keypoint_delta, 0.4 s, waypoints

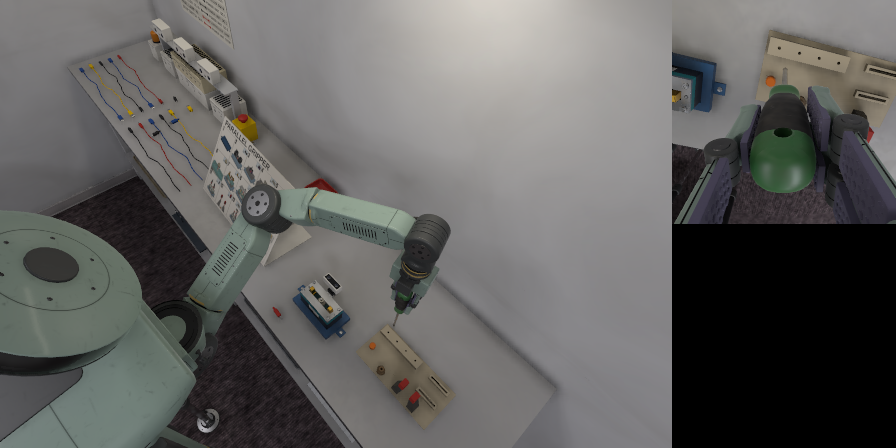R 183 824 393, -1 100 -1, 81 0 -58, 31. Base. Camera 1094, 2 81 59, 100 -3 0

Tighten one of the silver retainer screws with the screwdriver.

R411500535520500479477501526 B500500500
